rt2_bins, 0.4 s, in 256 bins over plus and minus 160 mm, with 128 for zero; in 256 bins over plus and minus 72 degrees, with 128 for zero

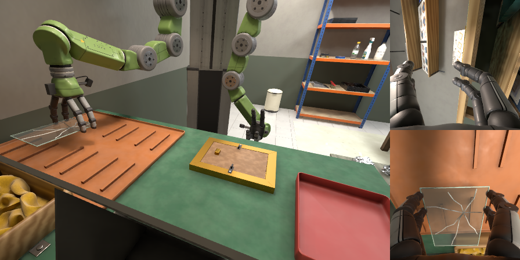R 501 -465 75, 6 -1 -100, 37 93 1, 121, tips 18 -69 147, 18 68 147, -18 68 147, -18 -69 147. L 332 179 -10, 83 -43 34, 31 -16 -94, 73, tips 18 4 145, 18 -85 142, -18 -90 139, -18 2 145. Base. Camera 1046 -39 340, -89 -3 -45, -5 100 2

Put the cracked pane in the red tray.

0 137 200 138 128 122 127 41 128 128 128 128 128 128 128 128 128 128 128 128 128 128 128 128 128 128 107 128 128 128 128 128 128 128 128 128 128 128 128 128 128 128
